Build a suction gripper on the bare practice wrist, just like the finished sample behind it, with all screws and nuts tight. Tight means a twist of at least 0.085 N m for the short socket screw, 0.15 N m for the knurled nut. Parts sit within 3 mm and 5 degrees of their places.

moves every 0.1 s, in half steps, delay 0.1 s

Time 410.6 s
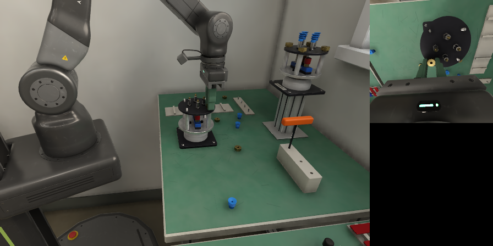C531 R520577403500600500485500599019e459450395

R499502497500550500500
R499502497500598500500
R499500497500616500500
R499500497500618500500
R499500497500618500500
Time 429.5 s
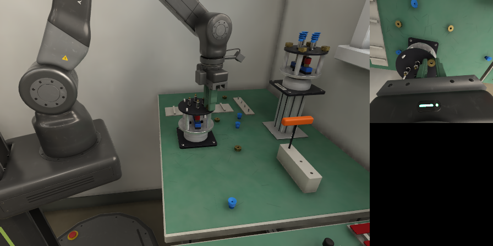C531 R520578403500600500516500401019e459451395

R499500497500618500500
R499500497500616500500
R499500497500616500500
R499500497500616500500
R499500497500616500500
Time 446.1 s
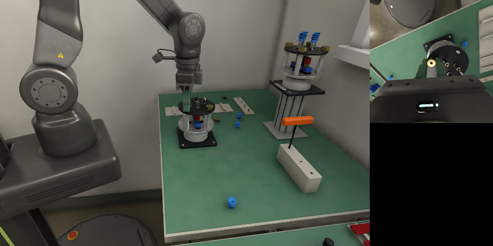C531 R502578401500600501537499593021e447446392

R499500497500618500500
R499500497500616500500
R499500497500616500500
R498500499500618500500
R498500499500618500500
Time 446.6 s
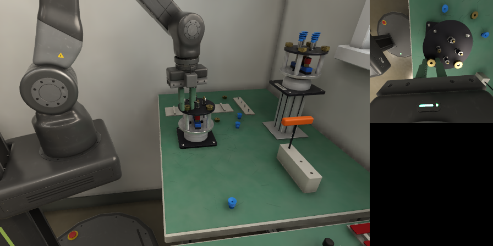C531 R502578401501600501600499508021e446446392

R498500499500616500500
R498500499500616500500
R498500499500616500500
R498500499500618500500
R498500499500618500500
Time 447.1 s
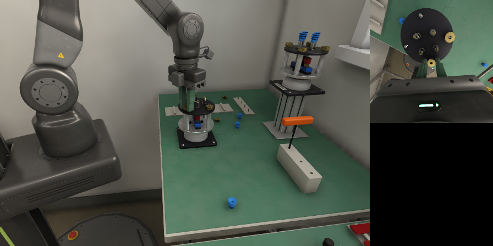C531 R502578401501600500552499415021e446446392

R498500499500616500500
R498500499500616500500
R498500499500616500500
R500500500500616500500
R499500502500616500500
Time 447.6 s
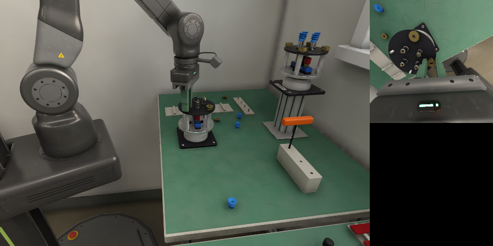C531 R502578401500600499447499415021e446446393

R499500502500618500500
R499500502500618500500
R499500502500616500500
R499500502500616500500
R499500502500616500500
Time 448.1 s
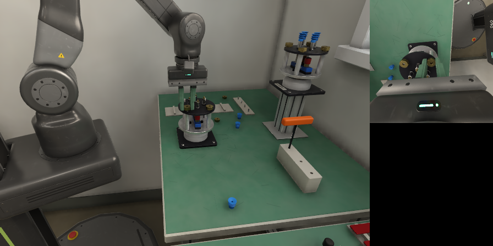C531 R502578401499600499400499509021e447446393

R500500500500616500500
R502500501500610500514
R500500500500576500508
R500500500500528500500
R500500500500462500500
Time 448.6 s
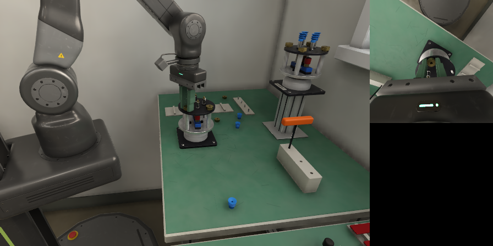C531 R502578401499600500435499576021e447446393

R500500500501408498500
R498500499501386498500
R498498499500382500500
R497498501500382500500
R499498502500382500500
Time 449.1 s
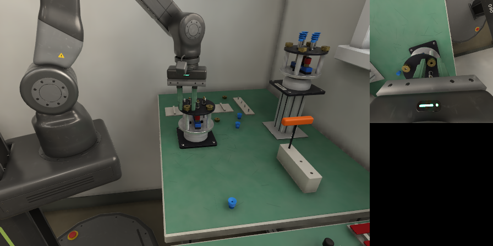C531 R502578401500600500401500486029e447446393

R497500501500382500500
R498500499500382500500
R499498497500382500500
R499498497500382500500
R499498497499380502500
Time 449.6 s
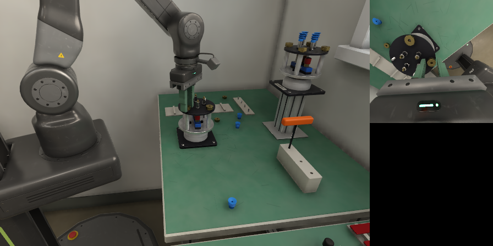C531 R502578401500600500469500405029e446446393

R499500497499380502500
R500500500500382500500
R500498500500382500500
R498498499500382500500
R498498499500382500500
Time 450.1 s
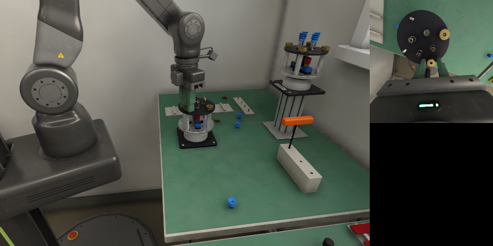C531 R502578400500600500573500432029e446446392

R500500500500382500500
R500500500500382500500
R498500499500382500500
R498500499500382500500
R498500499500382500500
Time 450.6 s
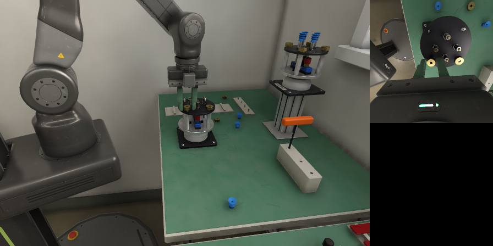C531 R503578401500600500593500536029e447446392

R498500499500382500500
R500500500500382500500
R500500500500388500471
R498498499500424500500
hold
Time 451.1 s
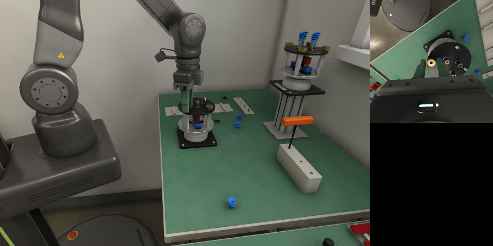C531 R503578401500600500521500598023e447446393

R498498499501538498500
R498500499501592498500
R498500499500616500500
R498498499500618500500
R498498499500618500500
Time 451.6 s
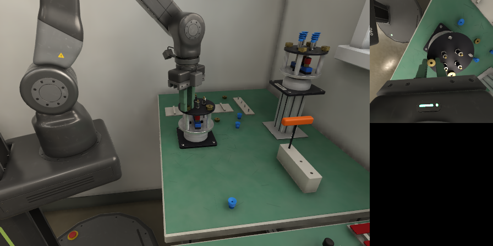C531 R503578401501600500583500556021e447446392

R500498500500618500500
R500498500500620500500
R499498502500618500500
R499498502500618500500
R500498500501618498500
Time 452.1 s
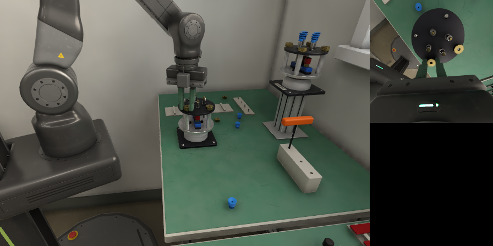C531 R502578401500600499586500450021e447446393

R500498500501618498500
R502498501500618500500
R502498501500618500500
R502498501501620498500
R501498498501620498500
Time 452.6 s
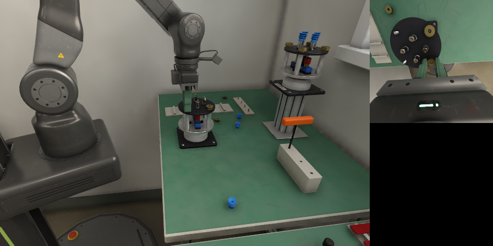C531 R502578401499600500492500400021e447446393

R501498498500618500500
R501498498500618500500
R501498498498618499500
R501498498498618499500
R499498497500618500500
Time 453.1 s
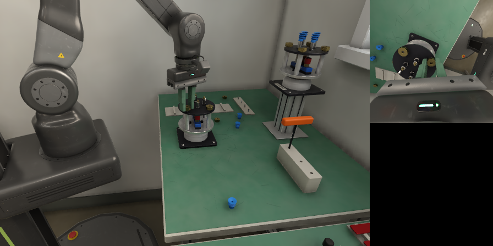C531 R502578401499600500407499464021e447446393

R499498497500618500500
R499498497498618499500
R499498497498618499500
R499498497500612500514
R499498497500576500508
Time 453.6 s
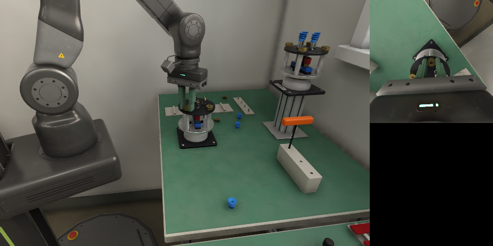C531 R502578401500600501426499567021e447446393

R499498497500536500500
R499498497500512500500
R498500499
hold
hold
hold
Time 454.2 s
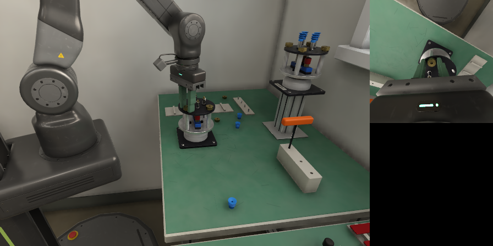C531 R502578401500600501438499578029e447446392

hold
R500498500500450500500
R500498500500402500500
R497498501500386500500
R497500501500384500500
R497500501500382500500
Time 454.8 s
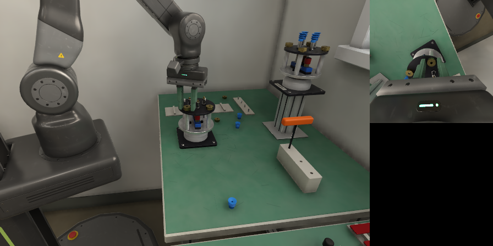C531 R502578401499600500400499510029e447446393

R497498501500382500500
R498498499500384500500
R498500499500384500500
R500500500500384500500
R500498500500384500500
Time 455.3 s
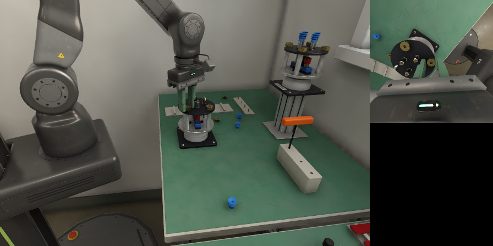C531 R502578401500600500447499415029e446446393

R498498499500382500500
R498500499500382500500
R499502497500384500500
R499502497500384500500
R498500499500384500500
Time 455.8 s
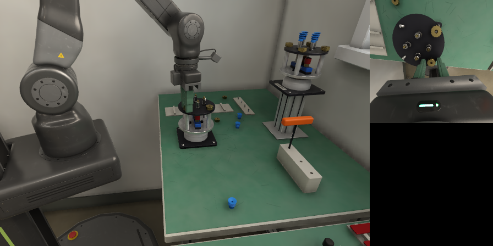C531 R502578400500600500552500415029e446446392

R498498499500384500500
R500498500500382500500
R500498500500382500500
R500500500500384500500
R500500500500384500500
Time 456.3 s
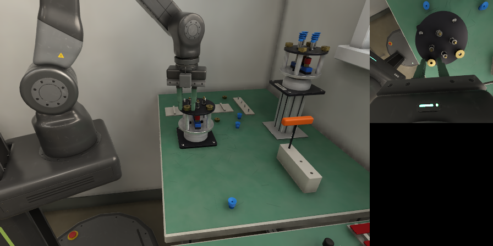C531 R502578401500600500600500509029e447446392

R497500501500384500500
R497498501500384500500
R498498499500382500500
R499498497501382498500
R499500497501384498500
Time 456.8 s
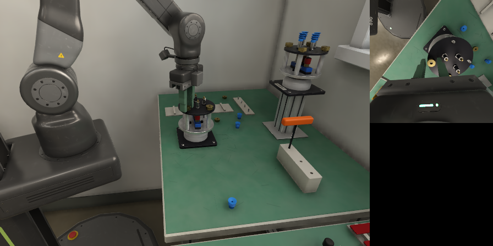C531 R502578401500600500536500593029e447446392

R498500499500390500471
R500502500500426500500
hold
R498498499500538500500
R498498499500592500500
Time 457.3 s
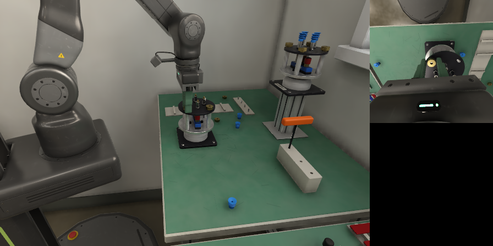C531 R502578401500600500495500600021e447446393

R498498499500614500500
R498498499500618500500
R498498499500618500500
R498498499500618500500
R498496499500618500500
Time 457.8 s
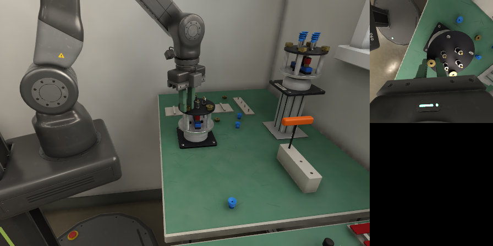C531 R502578401500600500587500550021e447446393

R497496501500620500500
R498496499500620500500
R498496499500618500500
R498496499500618500500
R499496497500618500500
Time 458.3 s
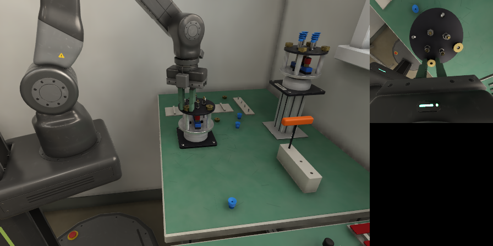C531 R502578401500600500582500443021e447446393

R499498497500618500500
R499498497500618500500
R499498497500618500500
R498498499500618500500
R498498499500618500500
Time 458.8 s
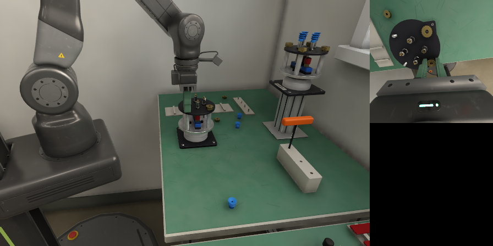C531 R502578401500600500485500401021e447446393

R498498499500620500500
R498498499500620500500
R499498497500618500500
R499498497500618500500
R499498497500618500500
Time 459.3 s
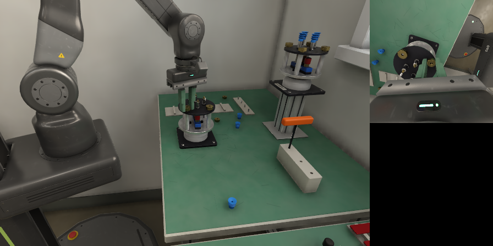C531 R502578401500600500404500471021e447446393

R499498497500618500500
R499498497500612500514
R499498497500576500508
R499498497500528500500
R499498497500462500500
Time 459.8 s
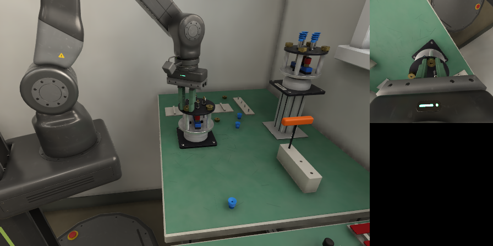C531 R502578401500600500412500547033e447446393

R498498499500408500500
R497500501500386500500
R497500501500382500500
R500500500500382500500
R500500500500382500500
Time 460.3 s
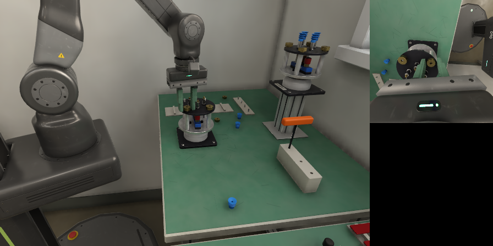C531 R502578401500600500413500451029e447446393

R500500500500380500500
R500500500500380500500
R498498499500382500500
R498498499500382500500
R498500499500382500500
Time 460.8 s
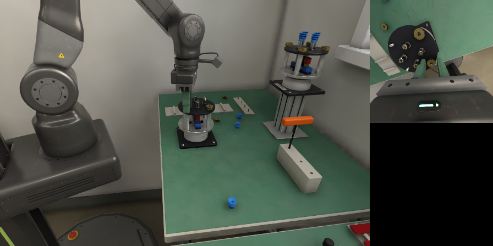C531 R502578401500600500507500400029e447446393

R498500499500382500500
R498500499500382500500
R497498501500382500500
R499498502500382500500
R500498500500382500500
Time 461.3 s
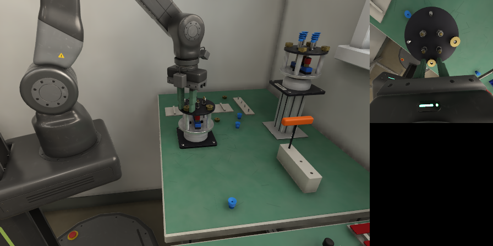C531 R502578401500600500593500463029e447446393

R501500498500382500500
R500498500501382498500
R498498499501382498500
R499498497500382500500
R499500497500382500500
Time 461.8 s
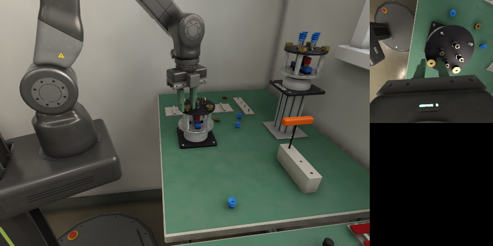C531 R502578401500600500574500568029e447446393

R498500499500382500500
R499500502500382500500
R499500502500388500471
R500500500501424498500
R501498498501464498500
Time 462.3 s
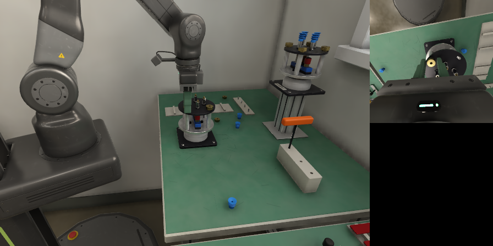C531 R502578401500600500484500599029e447446393

R498498499500488500500
hold
R498500499
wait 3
R498500499500548500500
R498500499500598500500
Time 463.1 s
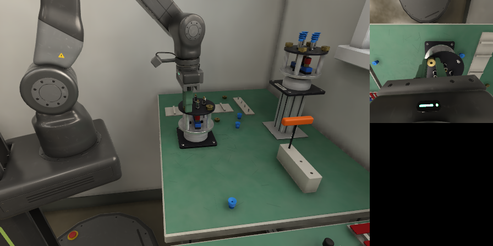C531 R503578401500600500483500599021e447446393

R498500499500616500500
R498500499500616500500
R498500499500616500500
R498500499500618500500
R497500501500618500500
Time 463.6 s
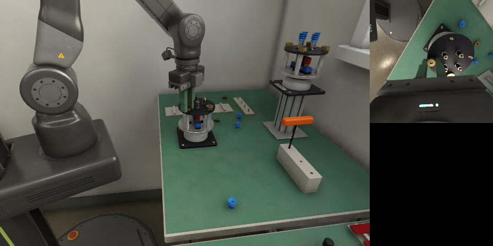C531 R503578401500600500580500560021e447446393

R497500501500616500500
R497500501500616500500
R497500501500618500500
R499500502500618500500
R499500502500616500500
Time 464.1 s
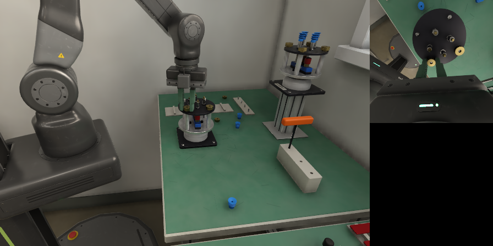C531 R502578400500600500589500455021e447446393

R499498502500616500500
R500498500500616500500
R502498501500616500500
R502498501500618500500
R502498501500618500500
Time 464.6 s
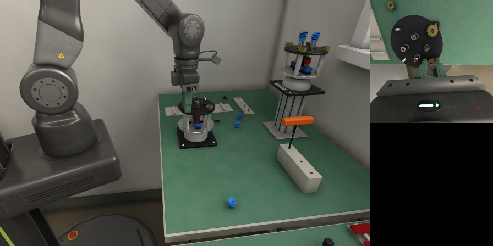C531 R502578401499600500500500400021e447446393

R500498500500616500500
R501500498498616499500
R501500498498618499500
R501498498500618500500
R501498498500616500500
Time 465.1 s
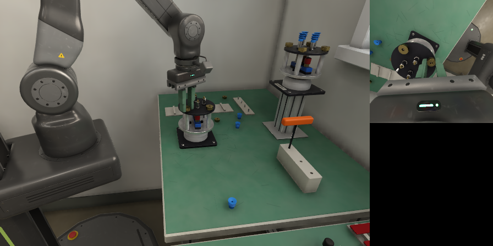C531 R502578401499600500410499456021e447446393

R501498498498616499500
R501498498498616499500
R499498497500618500500
R499500497500610500514
R499500497500574500508
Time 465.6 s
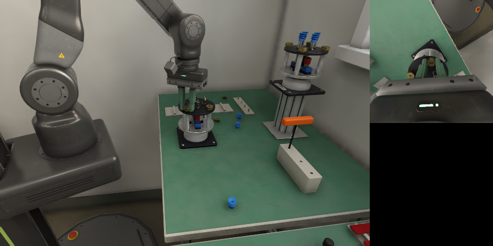C531 R502578401500600501420499560021e447446393

hold
R498500499500462500500
R497500501500408500500
R497498501500386500500
R498498499500382500500
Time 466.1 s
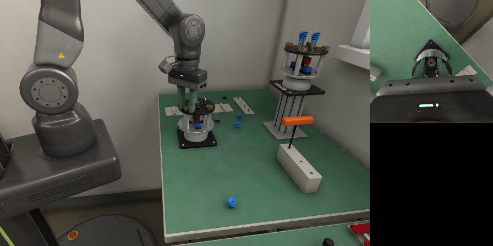C531 R502579401500600501409499541029e447446393

R498500499500382500500
R498500499500382500500
R498500499500382500500
R498500499500380500500
R498500499500380500500
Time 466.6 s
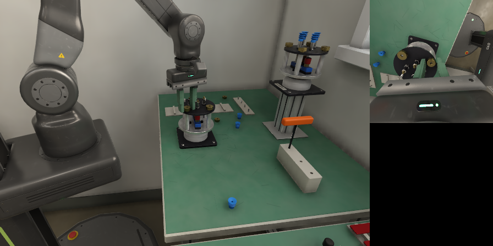C531 R502579401499600500423499436029e447446393

R500500500500382500500
R498500499500382500500
R497498501500382500500
R497498501500382500500
R498498499500382500500
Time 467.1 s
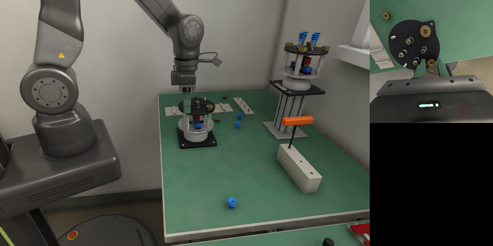C531 R502579401500600500525500403029e447446393

R498498499500382500500
R498498499500382500500
R500500500500382500500
R501500498500382500500
R499500497500382500500
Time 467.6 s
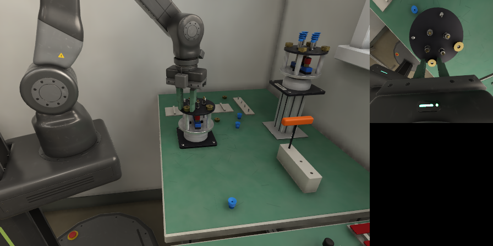C531 R502579401500600500598500481029e447446393

R498500499500382500500
R498500499500382500500
R501498498500382500500
R501498498501382498500
R500498500501388498471
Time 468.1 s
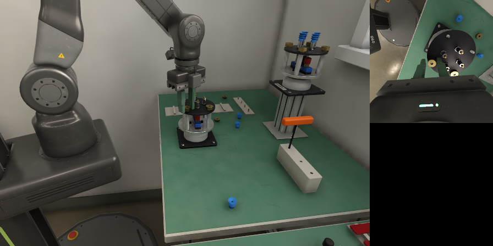C531 R502579401500600500560500580029e447446393

R497498501500424500500
R497498501500472500500
R500500500500538500500
R500500500500592500500
R500500500500614500500
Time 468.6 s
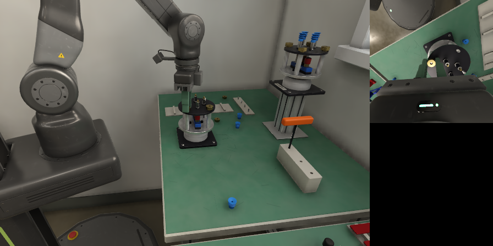C531 R502578401500600500541500591020e447446393

R498500499500618500500
R499500497500618500500
R499502497500618500500
R499500497500618500500
R499500497500620500500
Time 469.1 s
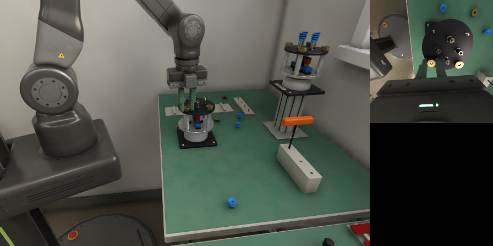C531 R502578401500600500600500504020e447446393

R499500497500620500500
R499500497500618500500
R499500497499618502500
R499498497499618502500
R499498497500618500500
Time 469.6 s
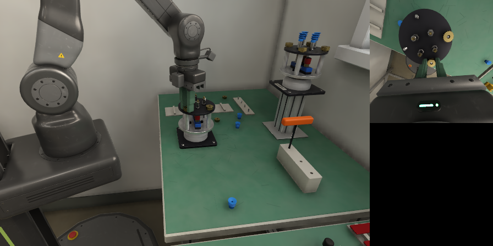C531 R502578401500600500546500411020e447446393

R498498499500618500500
R498500499500618500500
R498500499500618500500
R498500499500620500500
R500500500500620500500
